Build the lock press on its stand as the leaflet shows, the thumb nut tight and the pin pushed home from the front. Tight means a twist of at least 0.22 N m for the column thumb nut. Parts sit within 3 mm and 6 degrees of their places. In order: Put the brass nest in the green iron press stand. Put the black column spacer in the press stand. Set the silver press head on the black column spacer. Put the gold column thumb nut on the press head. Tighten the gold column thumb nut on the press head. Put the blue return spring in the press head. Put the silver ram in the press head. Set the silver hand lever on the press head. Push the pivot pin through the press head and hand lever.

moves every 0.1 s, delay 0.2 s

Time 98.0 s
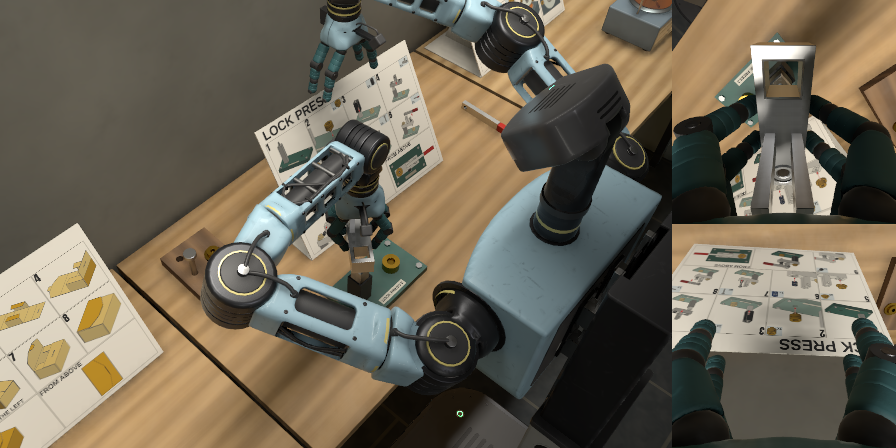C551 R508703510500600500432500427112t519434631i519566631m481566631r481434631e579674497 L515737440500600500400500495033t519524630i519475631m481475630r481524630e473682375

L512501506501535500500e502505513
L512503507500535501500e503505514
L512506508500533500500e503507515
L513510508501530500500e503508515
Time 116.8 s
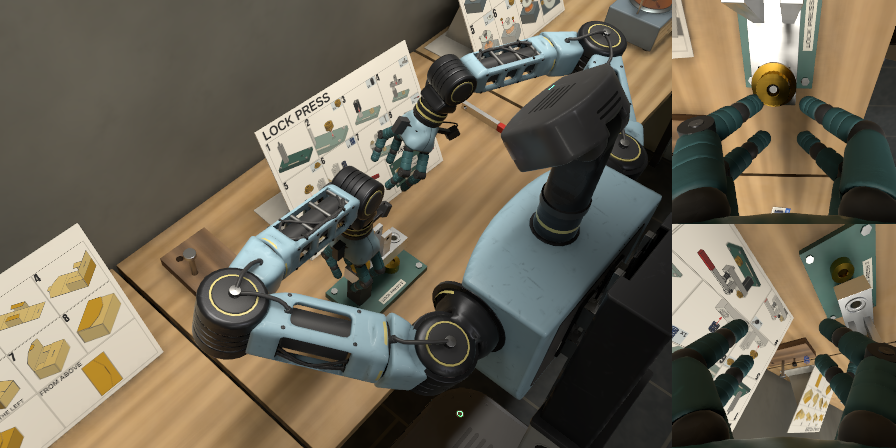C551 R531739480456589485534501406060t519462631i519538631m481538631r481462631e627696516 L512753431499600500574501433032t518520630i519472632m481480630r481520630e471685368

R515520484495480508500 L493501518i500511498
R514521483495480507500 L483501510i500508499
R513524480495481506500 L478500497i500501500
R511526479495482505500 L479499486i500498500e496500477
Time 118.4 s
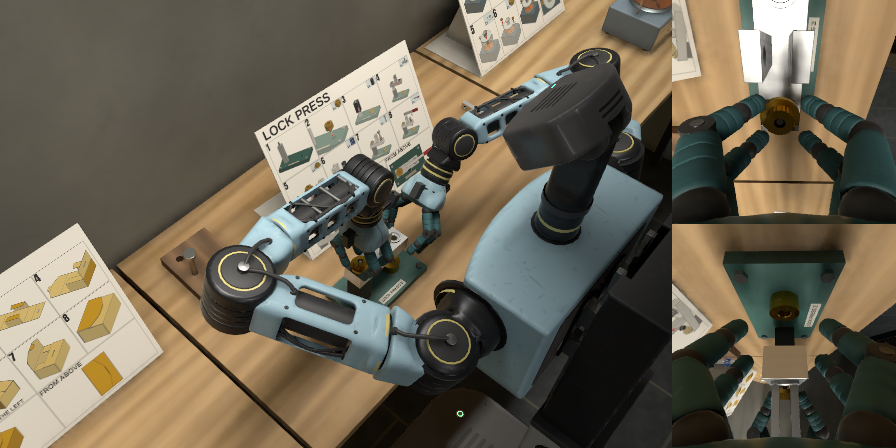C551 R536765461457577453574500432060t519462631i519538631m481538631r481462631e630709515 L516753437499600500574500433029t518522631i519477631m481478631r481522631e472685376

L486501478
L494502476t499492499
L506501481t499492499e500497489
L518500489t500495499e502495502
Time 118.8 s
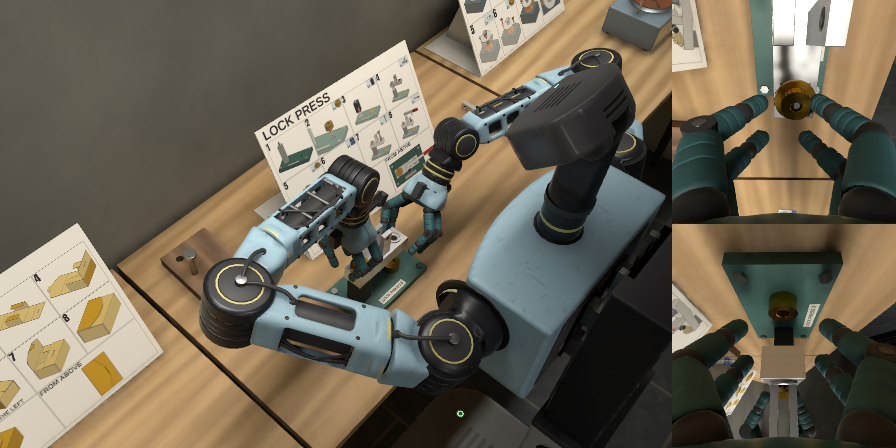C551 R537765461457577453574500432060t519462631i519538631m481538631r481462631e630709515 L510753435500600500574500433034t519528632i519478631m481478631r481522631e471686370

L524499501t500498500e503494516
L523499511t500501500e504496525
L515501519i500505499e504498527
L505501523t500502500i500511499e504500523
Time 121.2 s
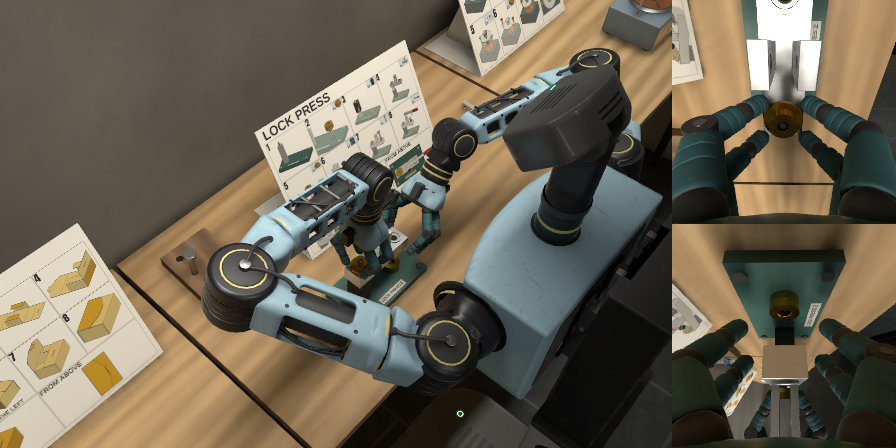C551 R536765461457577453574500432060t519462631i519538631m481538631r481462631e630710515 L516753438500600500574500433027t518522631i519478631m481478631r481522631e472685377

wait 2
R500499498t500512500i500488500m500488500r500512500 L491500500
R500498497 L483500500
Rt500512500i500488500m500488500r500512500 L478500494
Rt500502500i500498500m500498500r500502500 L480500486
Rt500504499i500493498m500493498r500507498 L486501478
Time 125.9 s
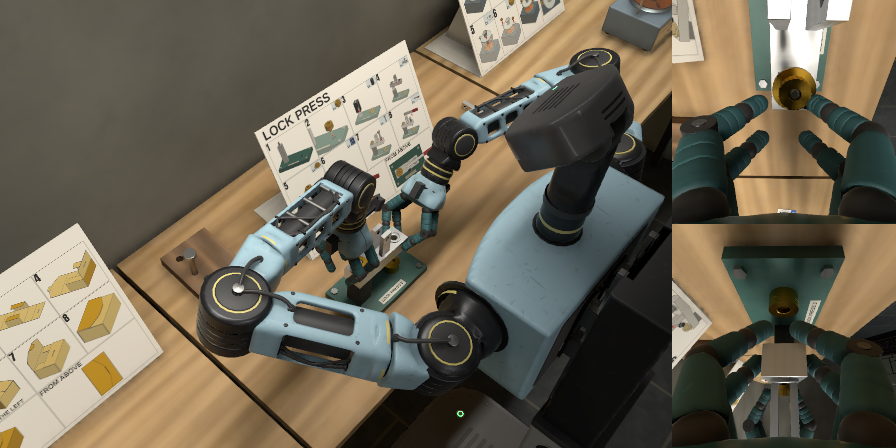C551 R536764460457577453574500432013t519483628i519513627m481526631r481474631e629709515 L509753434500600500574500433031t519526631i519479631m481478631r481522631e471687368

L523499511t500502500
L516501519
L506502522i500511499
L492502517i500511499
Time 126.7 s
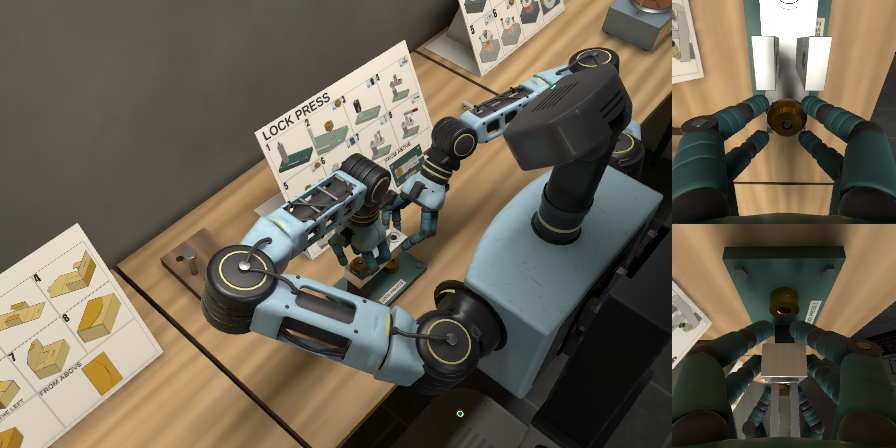C551 R536764460457577453574500432013t519483628i519513627m481526631r481474631e629709515 L515754438499600500574500433027t518522631i519479631m481478631r481522631e472686376

L494502475t499493499
L506502480t499492499
L517501488t499495499e501495501
L523499500t500499500
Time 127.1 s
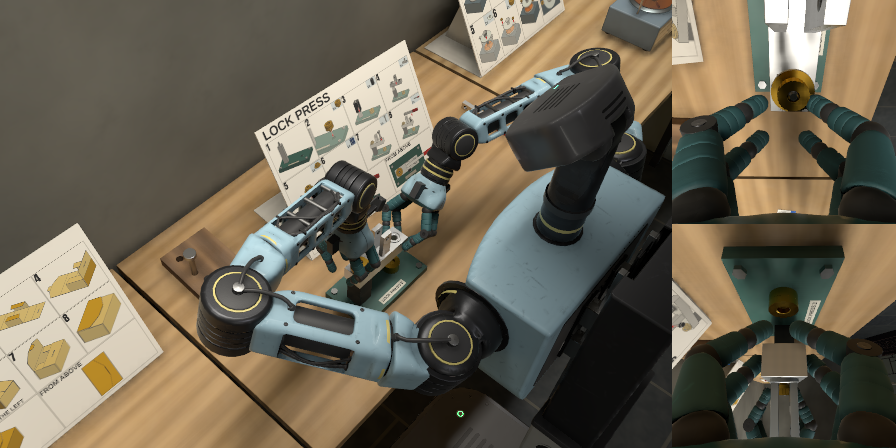C551 R536764460457577453574500432013t519483628i519513627m481526631r481474631e629709515 L509754433500600500574500433030t519524631i519479631m481478631r481522631e471687368

L523500510t500501500
L515502519
L507502522t500502500i500511499
L501502516i500511499
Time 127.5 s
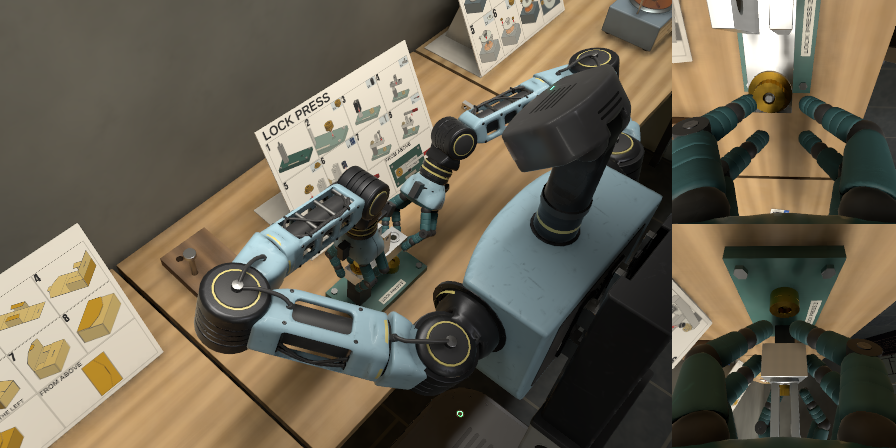C551 R536764460457577453574500432013t519483628i519513627m481526631r481474631e630709515 L514754432499600501574501433036t518521631i519469632m481478631r481522631e471685370

Li500507499
Li500501500
Li500498500
hold
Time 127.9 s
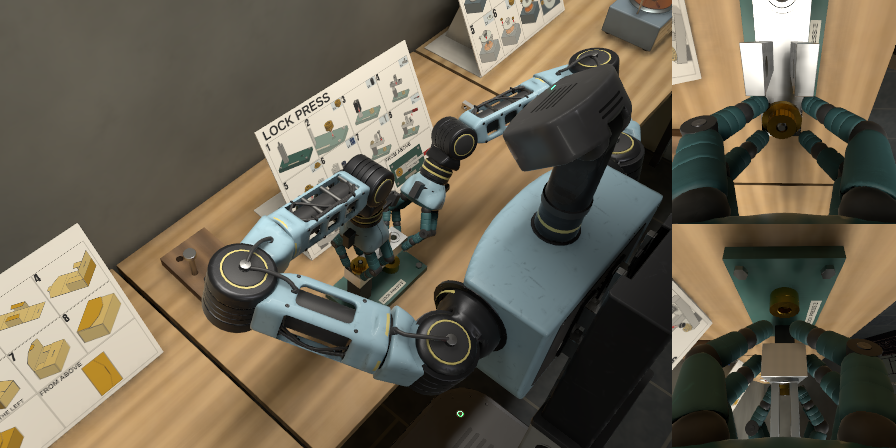C551 R536764460457577453574500432013t519483628i519513627m481526631r481474631e629709515 L516754438499600500574500433027t518522631i519480631m481478631r481522631e472686377

hold
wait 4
R500499499 L491499500
L483499500
R500498499 L477499494
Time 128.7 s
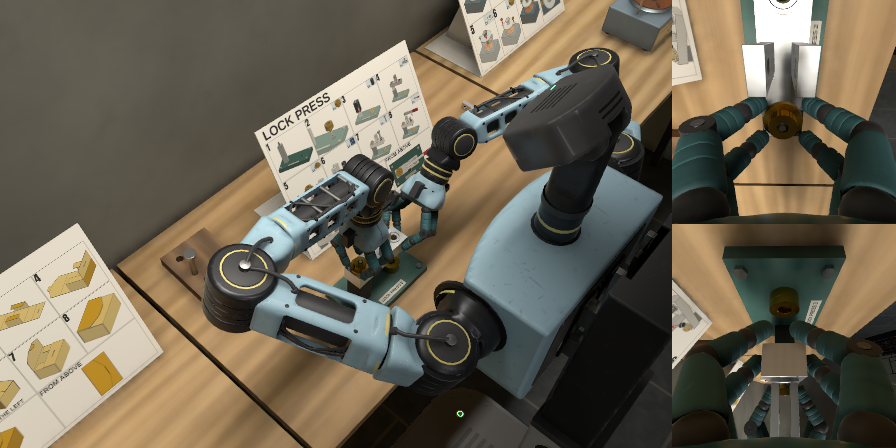C551 R536764460457577453574500432013t519483628i519513627m481526631r481474631e630709515 L516754438500600500574500433028t518523631i519478631m481478631r481522631e472686377

L479500486
L486501478t500495500
L494501476t499492499
L507501481t499491499
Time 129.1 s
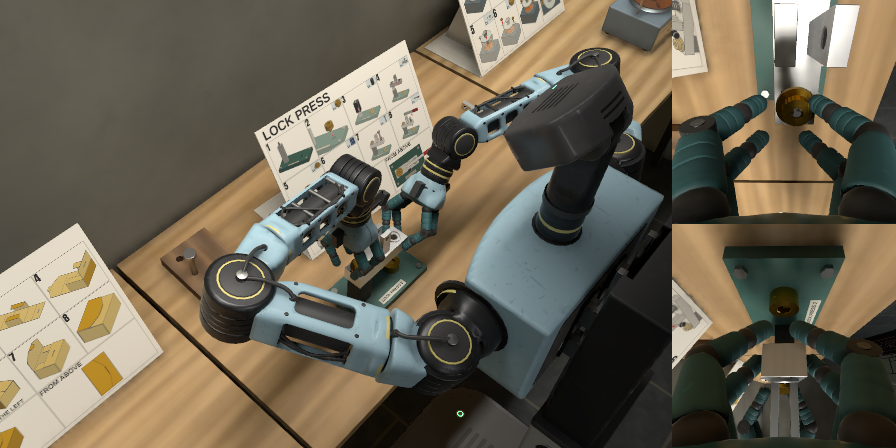C551 R536764460457577453574500432013t519483628i519513627m481526631r481474631e629709515 L511754437500600500574500433035t519529632i519478631m481478631r481522631e471686372

L518500489e501495502
L524499501t500499500e503493517
L522500511t500502500
R500499499 L514501519
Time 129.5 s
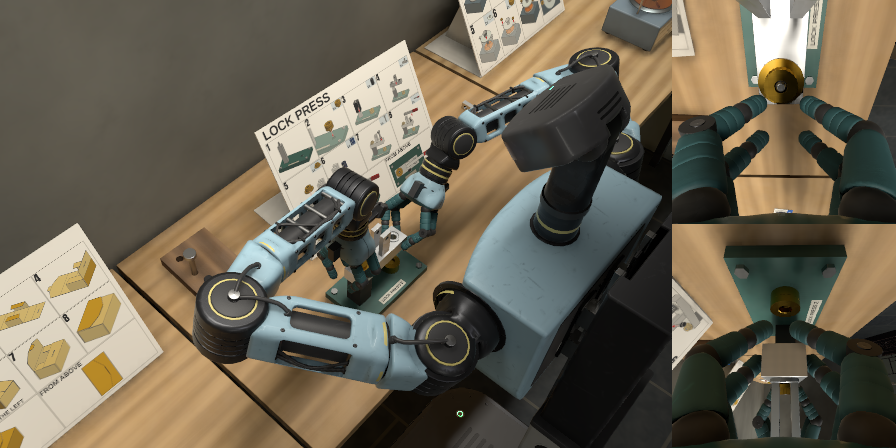C551 R536764461457577453574500432013t519483628i519513627m481526631r481474631e630709515 L511754431500600500574500433027t518520631i519477631m481478631r481522631e470687367

L505501522i500510499
L492501517i500510499
L482501509i500506500
L478500497i500501500
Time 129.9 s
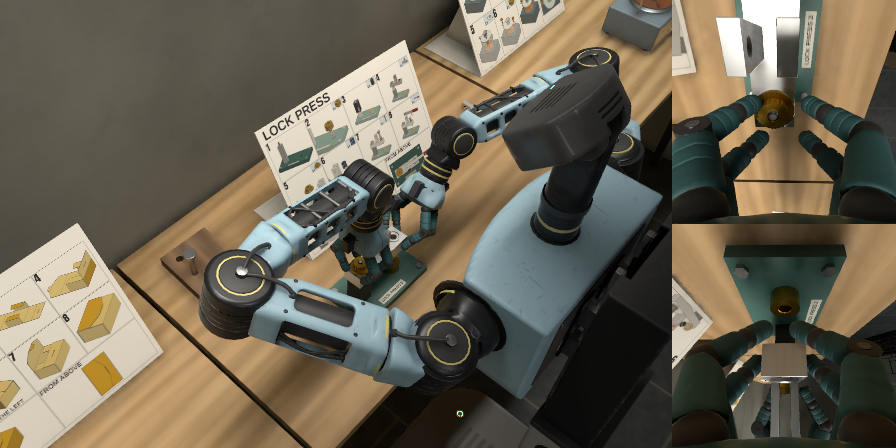C551 R536764460457577453574500432013t519483628i519513627m481526631r481474631e629709515 L516754436499600500574501433031t518522631i519475631m481478631r481522631e472685375

L480500486i500499500
L486501478t500495500i500498500
L494502476t500492499
L507502481t500491499
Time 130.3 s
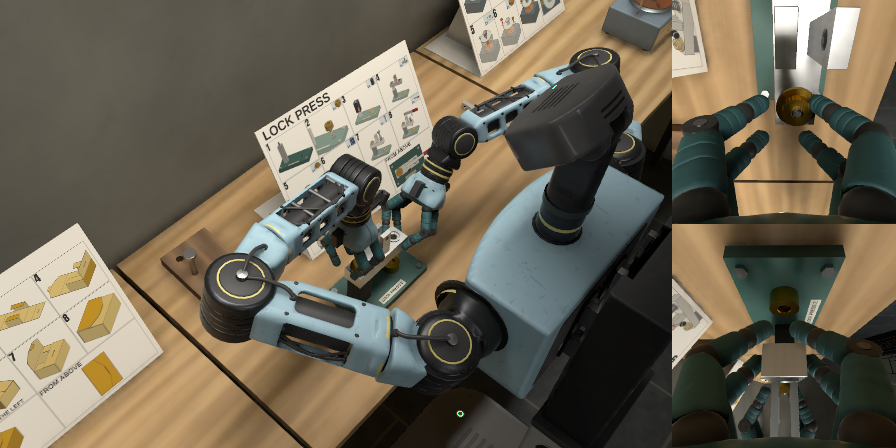C551 R536764460457577453574500432013t519483628i519513627m481526631r481474631e629709515 L511754438500600500574500433032t519528632i519480631m481478631r481522631e471686372

L518501489
L523500501t500498500e503494516
L522500511t500502500
L514501519
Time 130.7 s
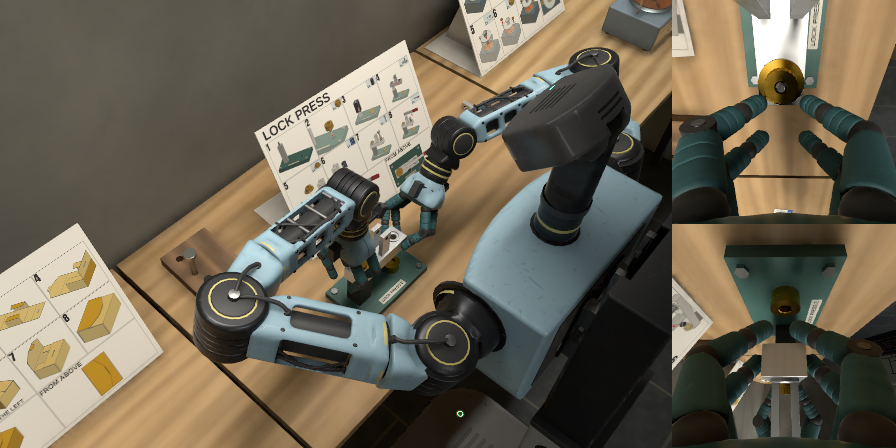C551 R536764461457577453574500432013t519483628i519513627m481526631r481474631e630709515 L510754431500600500574500433027t519521631i519478631m481478631r481522631e470687367

L505501522i500510499
L493501518i500510499
L483500510
L478500497i500501500
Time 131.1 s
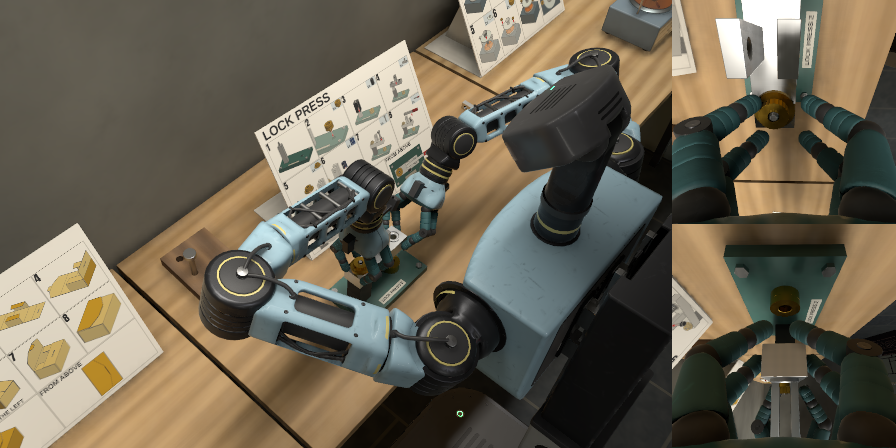C551 R536764460457577453574500432013t519483628i519513627m481526631r481474631e629709515 L516754436499600500574501433031t519522631i519475631m481478631r481522631e472685375

L479500485i500498500
L485500477
L494502475t498491499
Rt500504500i500496500m500483496r500516496 L506502480
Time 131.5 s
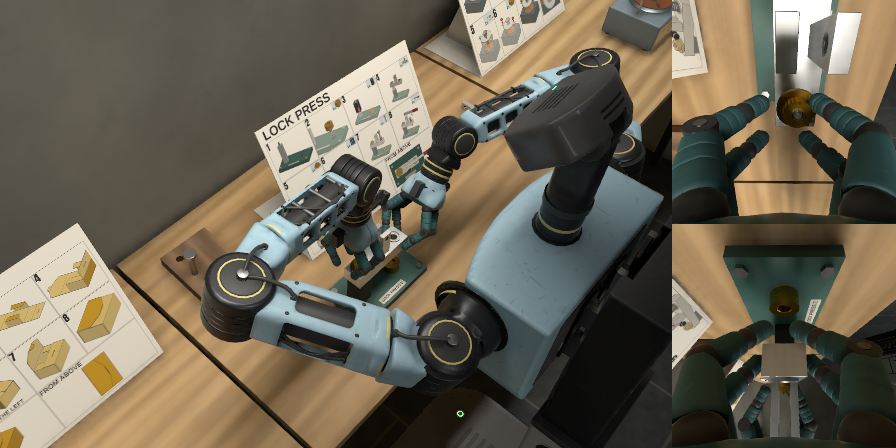C551 R536764460457577453574500432013t519483628i519513627m481526631r481474631e629709515 L511754437500600500574500433034t520530632i519480631m481478631r481522631e471687372

L518501488e501495502
L523499501t500499500
Rt500493503i500510504m500495500r500503501 L522500511t500501500i500501500
Rm500494500r500504501 L514501519i500506500
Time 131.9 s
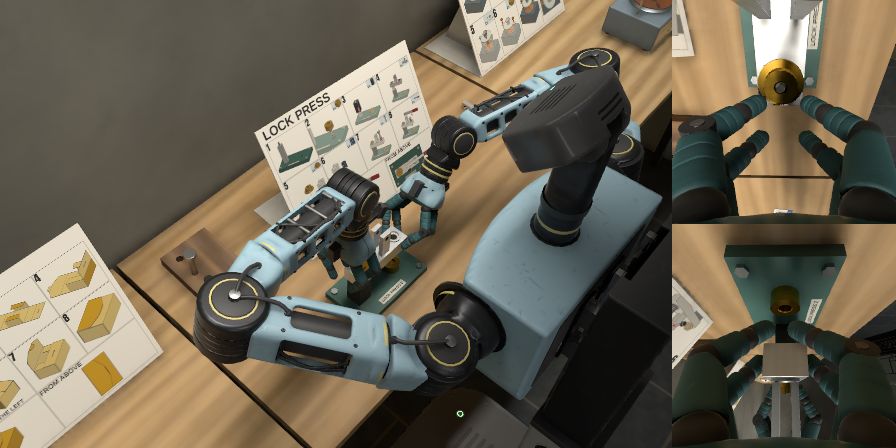C551 R536764461457577453574500432008t519486628i519510627m481525631r481476631e630709515 L511754431500600500574501433028t518521631i519477631m481478631r481522631e471687367

Rm500493499r500505500 L506501523i500510499
Rm500491498r500507499 L493501518i500511499
Rm500489499r500508499 L483501510i500508499
Rm500488498r500509498 L478500497i500501500
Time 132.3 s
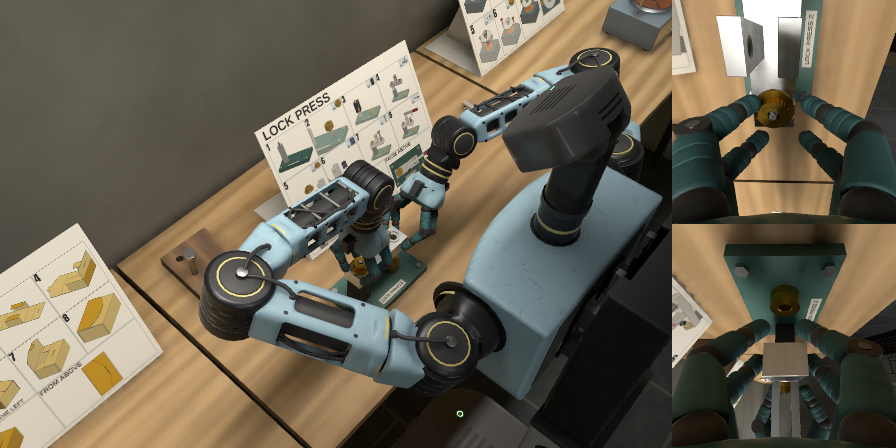C551 R536764460457577453574500432021t519481631i519517630m481527632r481475632e630709515 L515754435499600500574501433033t518522631i519472631m481478631r481522631e472685375

Ri500501500m500487498r500510498 L479500486i500498500
Rm500486497r500511498 L485501477
Rm500486496r500511497 L493501474t498492499
Rm500486496r500512497 L505501479t498491498e499497489
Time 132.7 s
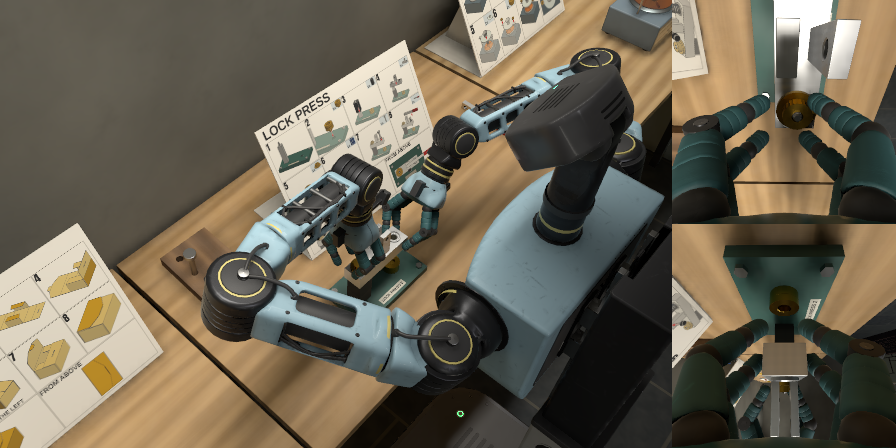C551 R536764461456577453574500432025t519479631i519520631m481525632r481475632e629709515 L511754438500600500574500433032t520528632i519480631m481478631r481522631e471687373

Rm500485496 L517501488t499494499e501495502
Rm500483495r500513496 L523500500t500499500e503494516
Rm500482495r500514496 L522500511t500502501e504496525
Rm500481494r500515496 L516501521500501499500
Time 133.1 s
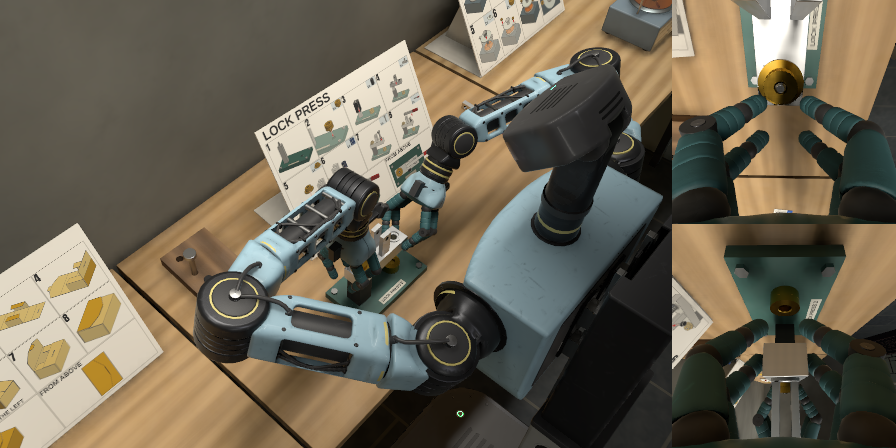C551 R536764461457577453574500432025t519479631i519520631m481526632r481475632e630709515 L510754431500600500574500433027t518521631i519478631m481478631r481522631e471686367

Rm500481494r500514496 L508501523500500499500i500510499
Rr500515496 L502501516500494499500i500511499
Rm500479493r500516495 L498501508500487499500i500508499
Rr500517495 L498500502500481500500i500501500
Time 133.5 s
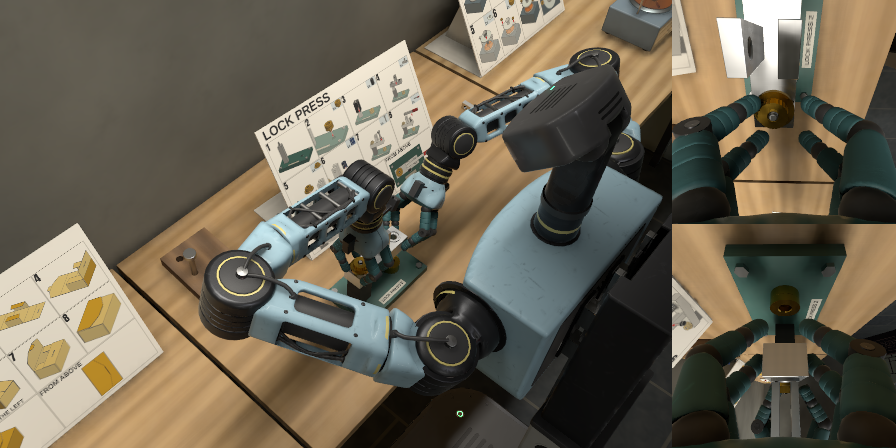C551 R536764460457577453574500432025t519479631i519521631m481525632r481476632e630709515 L516754436499600500575501433031t518522631i519475631m481478631r481522631e472685375

Rm500477492r500518494 L499500499500479500500
Rr500519494 L500499499500480500500i500497501
Rm500476492r500520494 L500499499501482500500
Rm500475491r500521493 L500499499501487500500
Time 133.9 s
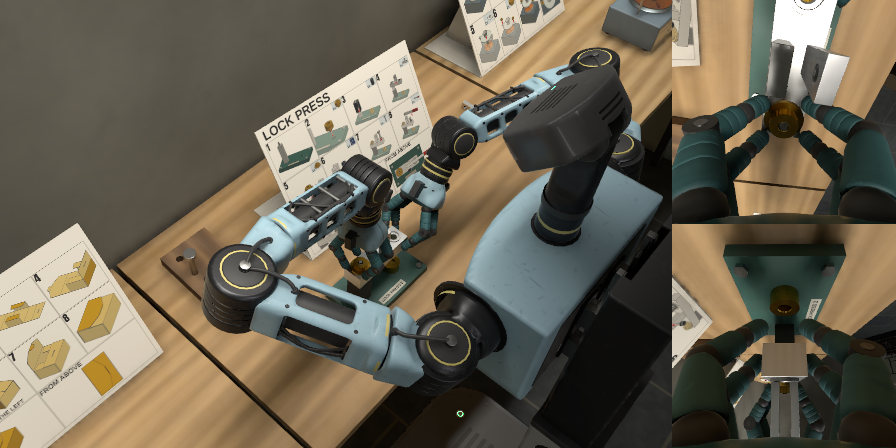C551 R536764460457577453574500432025t519479631i519521631m481525632r481475632e630709515 L515755438500600500585500448026t518522631i519480631m481478631r481522631e472686377

Rm500474491r500522493 Li500499500
Rm500473490r500522492
Rr500523492
Rm500472489r500524492
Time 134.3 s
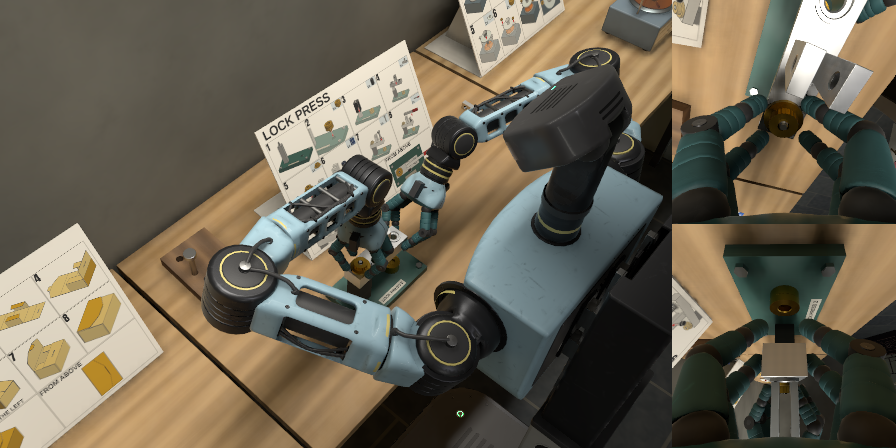C551 R536764460457577453574500432025t519479631i519521631m481525632r481475632e630709515 L515754438500600500593500463028t518522631i519478631m481478631r481522631e472685376

Rm500471489r500524491
Rm500470488r500525491
Rt500494500i500506500m500476490r500520492 Lt501494500i500506500m500505500r500496500
Rt500487500i500514500m500483492r500512494
Ri500513500m500485492r500510494 Lr500496500
Rm500487493r500509495 Lt500494500i500506500m500505500r500496500
Rm500488494r500508496 Lt500494500i500506500m500505500r500496500
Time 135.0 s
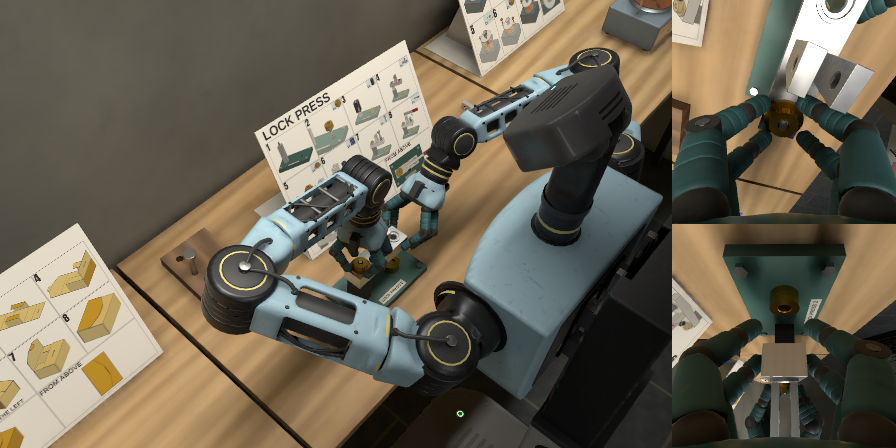C551 R536764460457577453574500432040t519471632i519528631m481525631r481475631e629709515 L515754438500600500593500464019t519517631i519482631m481482631r481519631e472685376

Rm500489496r500506498 L501500499i500506500m500505500r500496500
Rm500491497r500505498 Lt500496500i500505500m500505500r500495500
Rm500492498r500503499 Lm500505500r500495500
Rm500494499r500502500 Lm500502499r500495500
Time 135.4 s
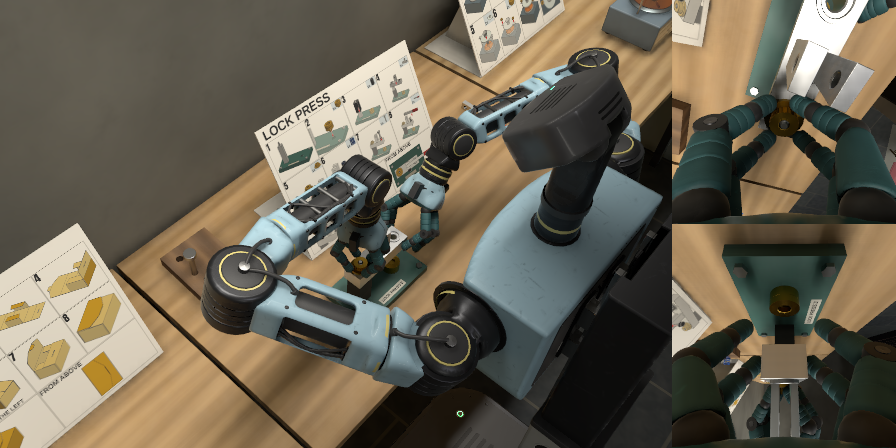C551 R536764460457577453574500432051t519467631i519534631m481526629r481474629e629709515 L515754438500600500593500464010t519512632i519486632m481485631r481516631e472685376

Rm500495499r500501500 Lt500493497i500510496m500509496r500492497
Rm500497500r500500501 Lt499484492i500524487m500523488r500479489
Rm500498500r500498501 Lt499481489i500530483m500529484r500474485
Rm500499500r500497501 Lt499484492i500526486m500525487r500477488
Rm500500501r500495501 L501503499t499486493i500524488m500523489r500479490
Rm500501501r500495501 L501504499
Rm500502501r500496501 L501506499i500523488m500522489
Rm500503500r500497500 L501507499t498488494r500480490
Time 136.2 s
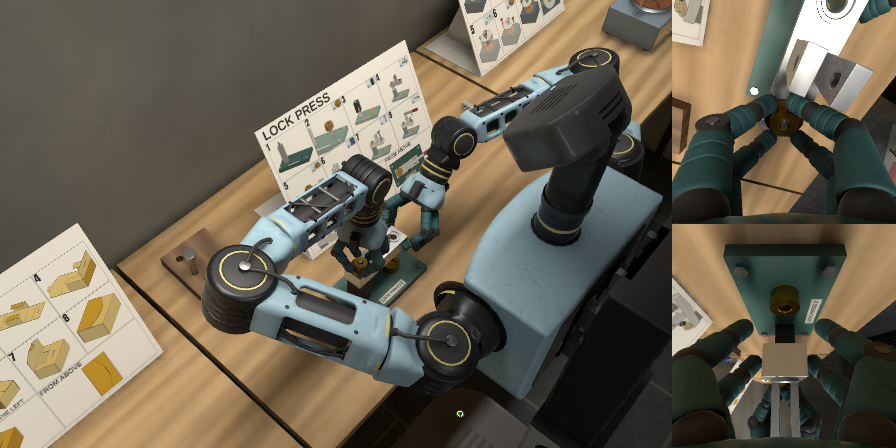C551 R536764460457577453574500432051t519467631i519534631m481528630r481471630e629709515 L515754438500600500593501464006t520509630i519487632m481486631r481514631e472685376

Rm500505500
Lt498487494i500524488m500523489r500479490
Lt498486494i500526487m500525488r500477489
Rm500502500 Lt498485493i500527486m500526487r500476488
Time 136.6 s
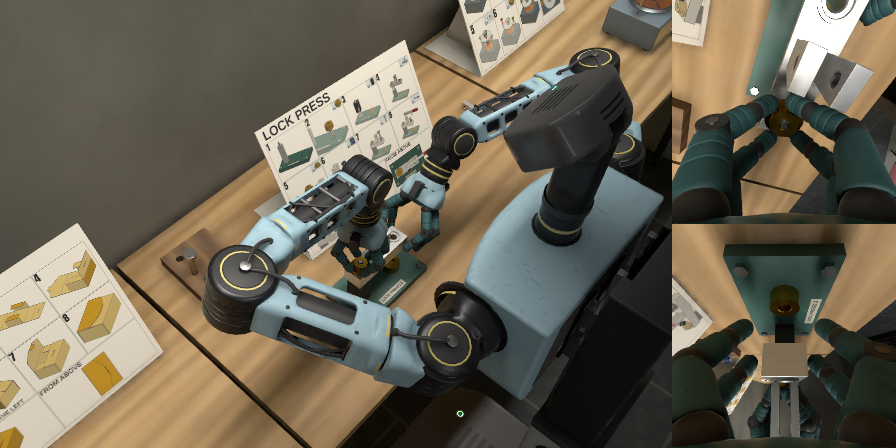C551 R536764460457577453574500432051t519467631i519534631m481530631r481466631e629709515 L515754438499600501593501464006t520509630i519487632m481486631r481514631e472685376

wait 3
L501506499499501499500
L501506499499506500500e500500501
L501506499500511500500e500500501
L501505499500515500500t498486493i500526487m500525488r500477489
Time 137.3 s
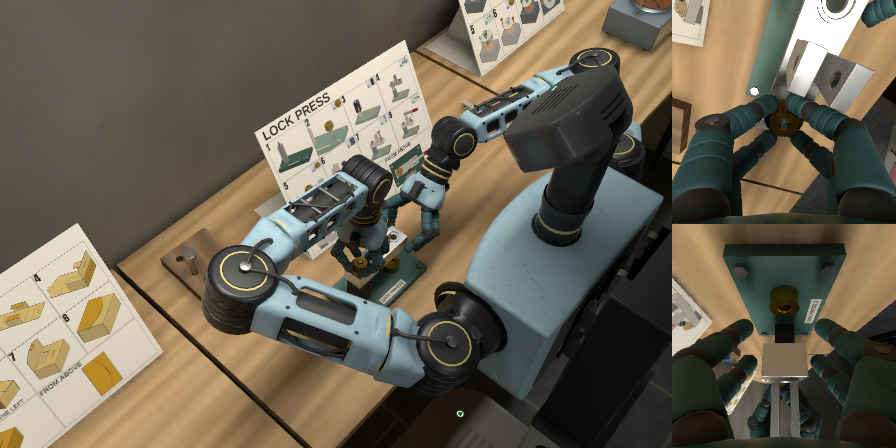C551 R536764460457577453574500432051t519467631i519534631m481534631r481466631e629709515 L515754438500600500593501463005t520509630i519487632m481486631r481514631e472685376

L500505499500517499500
L500505499499518499500
L501505499499518500500
L501505499500518500500
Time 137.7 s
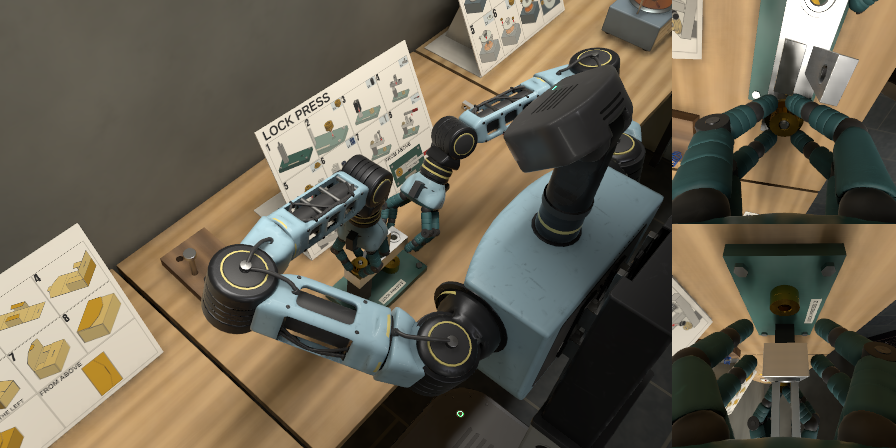C551 R536764460457577453574500432051t519467631i519534631m481534631r481466631e629709515 L515754438500600501586501449005t520509630i519487632m481486631r481514631e472685376

R500500499 L501505499500518500500
L501505499500518499500
L501505499500517500500
L501505499500514500500
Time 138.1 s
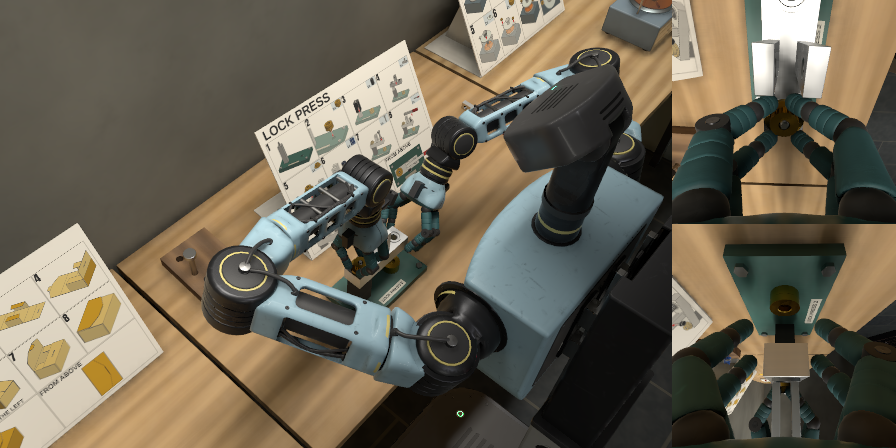C551 R536764460457577453574500432051t519467631i519534631m481534631r481466631e629709515 L515754438499600500574501433005t520508630i519487632m481486631r481514631e472686376

L501505499500511500500
L501505499499509499500
L501505499499508499500
L501505499500507500500
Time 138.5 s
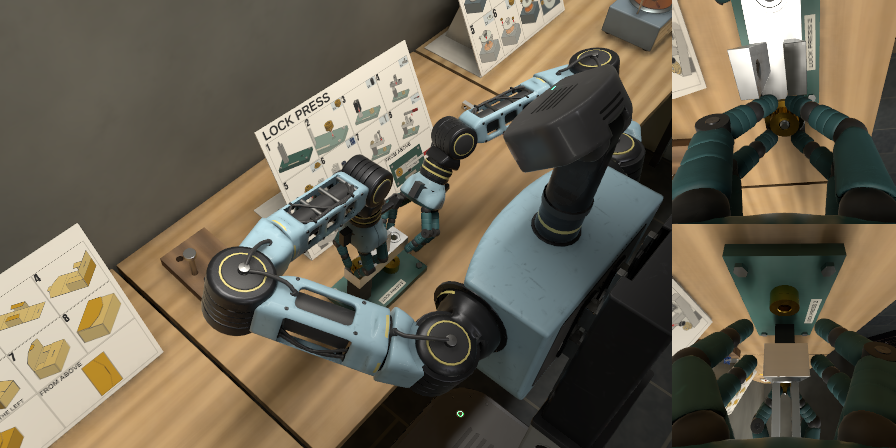C551 R536764460457577453574500432051t519467631i519534631m481534631r481466631e629709515 L515754438499600501564501423005t521508630i519487632m481487631r481515631e472686376

L501505499500507500500t498488494i500523488m500523489r500477489
L501505499500507500500
L501505499500508499500m500521490r500478490
L501505499500508499500i500522489
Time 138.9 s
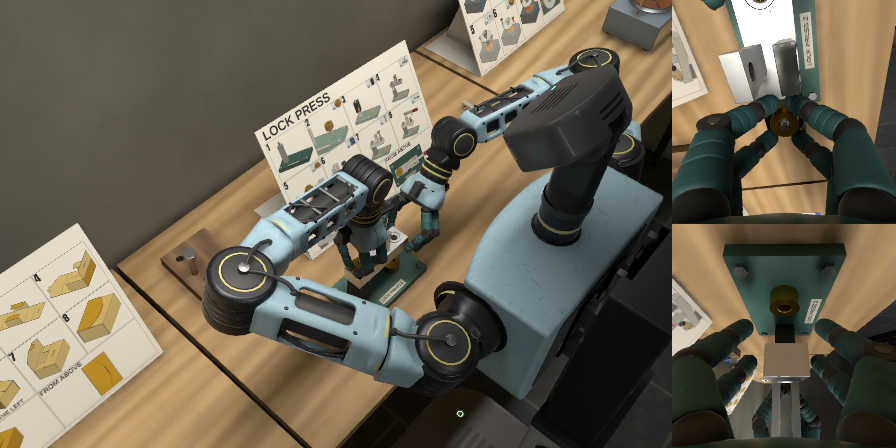C551 R536764460457577453574500432051t519467631i519534631m481534631r481466631e629709515 L515754438499600500559501419003t521508630i519488632m481487631r481515631e472686376

L501505499500508499500
L501505499500507500500e500500501
L501505498500507500500e500500501
L501505498500507499500e501500501
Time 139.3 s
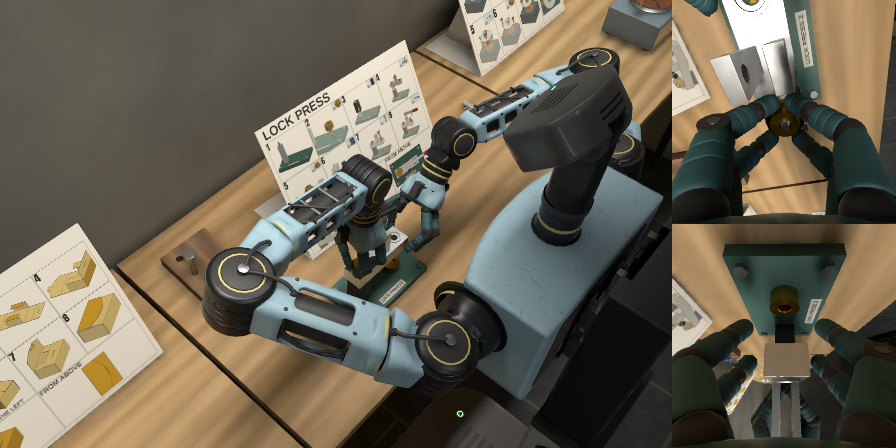C551 R536764460457577453574500432051t519467631i519534631m481534631r481466631e629709515 L515754438499600500553500415003t521508630i519488632m481488631r481515631e472687376

L501505498499507499500
L502505498499507499500
L502505498499507500500
L502505498500507500500
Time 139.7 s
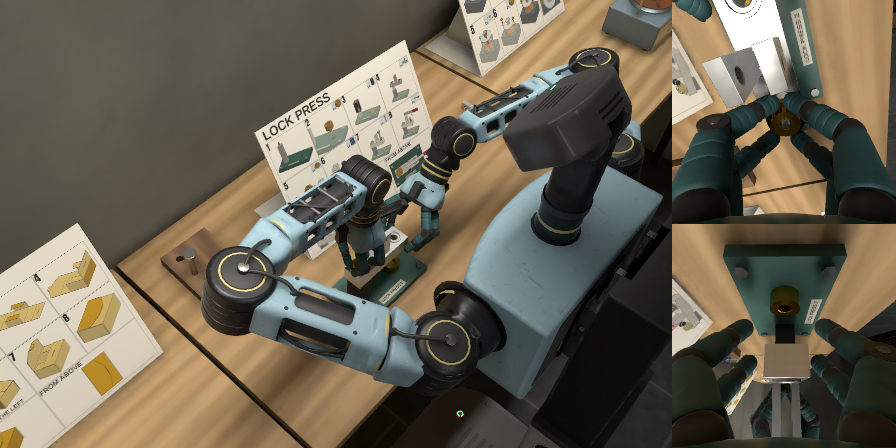C551 R536764460457577453574500432051t519467631i519534631m481534631r481466631e629709515 L515754438500600500548501412002t522507629i519488631m481489630r481514631e472686376

L502505498500508500500t496491496i500521490m500517492r500481491
L502504498500511499500i500520490
L502504498499514499500i500519491m500516493r500483492
Lt496493497i500518491m500515493
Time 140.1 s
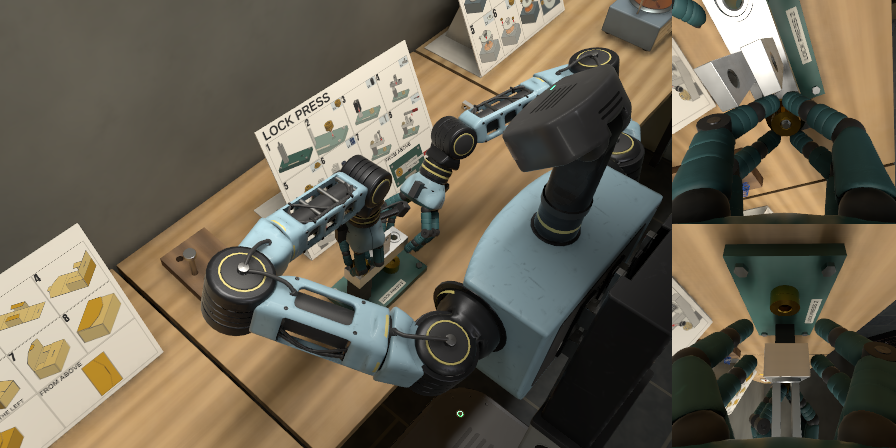C551 R536764460457577453574500432051t519467631i519534631m481534631r481466631e629709515 L515754438499600501541501409001t522506629i519489631m481489630r481514631e472686376

L502504498499507500500t496494498i500517492m500514494r500484493
Lt496496498i500515493m500513495r500485494
Li500514493m500512495r500486494
Lt496498499i500513495m500510496r500488495
